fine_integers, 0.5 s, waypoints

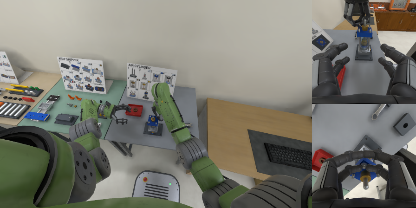R 494 43 152, 0 0 -100, -76 -65 0, 0, tips 18 -6 129, 18 4 129, -18 11 131, -18 -12 131. L 461 258 160, 0 -97 -26, -100 0 0, 72, tips 18 44 147, 18 -44 147, -18 -43 147, -18 44 146. Base. Camera 106 12 826, 58 8 -81, 14 -99 0
49414,4339,15181,28490,-13235,81,0,1802,-555,12886,1842,406,12900,-1842,1128,13094,-1842,-1232,13081,46106,25835,15975,13971,-13977,10750,7223,1842,4401,14658,1842,-4421,14673,-1842,-4340,14689,-1842,4434,14637,0,0,0

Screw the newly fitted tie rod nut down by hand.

48849,4055,15181,24939,-19071,36,13,1828,1149,11421,1842,-2272,10414,-1842,-1965,10463,-1842,1869,10539,46054,25817,16003,13954,-14026,10701,7269,1842,4387,14658,1842,-4432,14673,-1842,-4372,14690,-1842,4394,14716,-27,-25,-4
